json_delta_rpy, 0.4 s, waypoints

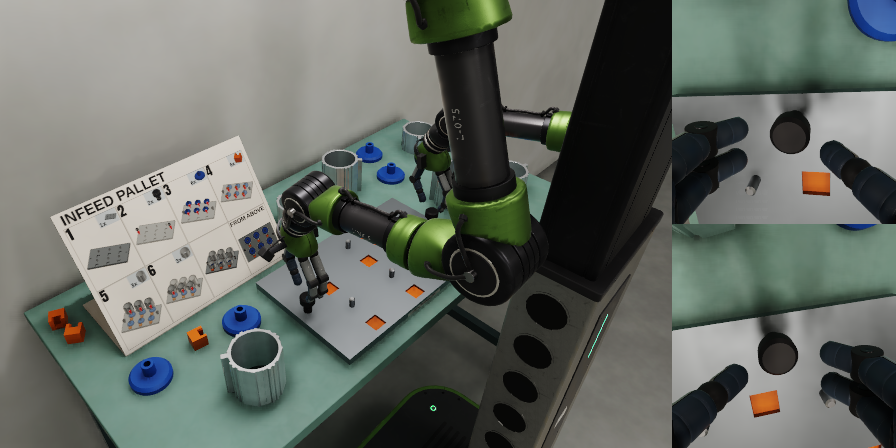R 283 -198 98, -17 2 -99, -98 7 17, 48, tips 0 -33 146, 12 32 146, -12 32 147. L 303 211 96, -17 3 -98, 96 -20 -17, 47, tips 0 33 145, 12 -32 146, -12 -32 147. Base. Camera -265 731 864, 53 -57 -62, -73 -68 0

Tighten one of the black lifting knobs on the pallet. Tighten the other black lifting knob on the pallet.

{"right": {"position": {"x": -0.6, "y": 0.9, "z": -32.3}, "rotation": {"roll": -0.3, "pitch": 0.4, "yaw": 0.0}, "grip": 0.37, "thumb": {"thumb_x": 0.0, "thumb_y": 0.0, "thumb_z": -0.5}, "index": {"index_x": 0.0, "index_y": 0.1, "index_z": -0.1}, "middle": {"middle_x": 0.0, "middle_y": -0.1, "middle_z": 0.1}}, "left": {"position": {"x": 0.6, "y": -1.0, "z": -30.3}, "rotation": {"roll": 0.0, "pitch": 0.0, "yaw": -0.5}, "thumb": {"thumb_x": 0.0, "thumb_y": -0.1, "thumb_z": -0.1}, "index": {"index_x": 0.0, "index_y": -0.1, "index_z": -0.1}, "middle": {"middle_x": 0.0, "middle_y": -0.4, "middle_z": -0.1}}}
